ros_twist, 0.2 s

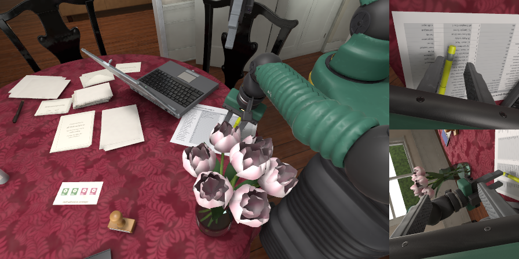R 241 -479 291, 57 70 -43, -20 -39 -90, 77. L 298 -329 52, 11 -23 -97, 59 -77 25, 35. Camera 590 65 590, -25 -61 -75, -92 40 -2

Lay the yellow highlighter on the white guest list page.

right_twist: {linear: {x: 0.000, y: 0.000, z: 0.000}, angular: {x: 0.00, y: 0.00, z: 0.00}}
right_gripper: {position: 0.077}
left_twist: {linear: {x: -0.006, y: 0.008, z: 0.094}, angular: {x: 0.00, y: 0.00, z: 0.00}}
left_gripper: {position: 0.046}
